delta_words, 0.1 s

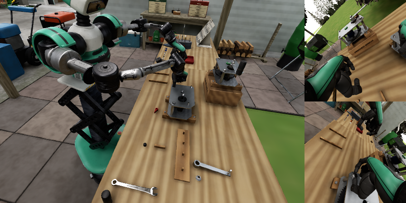R 162 485 775, 0 100 0, 43 0 90, 6, tips 15 32 108, 21 62 109, 6 44 71, -10 41 63, -21 40 57. L 195 425 980, 0 100 0, -100 0 10, 16, tips 17 -25 106, 17 -68 107, 6 -43 74, -10 -40 66, -21 -39 60. Base. Camera 1447, 3 62 78, 100 -5 0

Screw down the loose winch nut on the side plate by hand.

R away 1 close 6t504504497i497494497m500500499r500500499l500500500 L right 0 open 1t500500500i500500500m499500500r500500500l500500500 B500500500
